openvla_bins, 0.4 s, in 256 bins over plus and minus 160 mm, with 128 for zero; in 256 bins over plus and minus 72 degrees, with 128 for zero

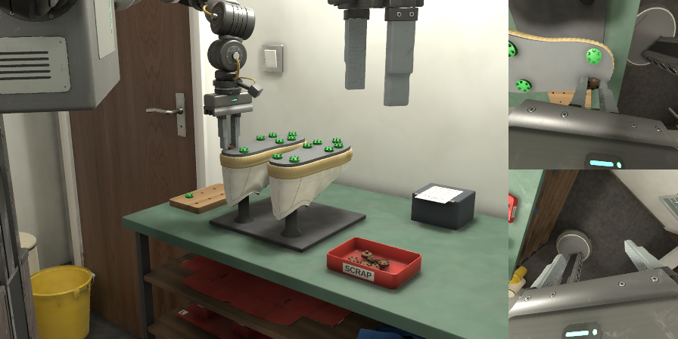R 119 -84 558, 2 96 27, 13 26 -96, 110. L -60 -64 1353, 2 96 26, -79 17 -58, 21. Camera 508, -2 -96 -26

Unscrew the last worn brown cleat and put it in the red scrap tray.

128 128 128 128 128 128 255 130 112 121 127 110 121 1
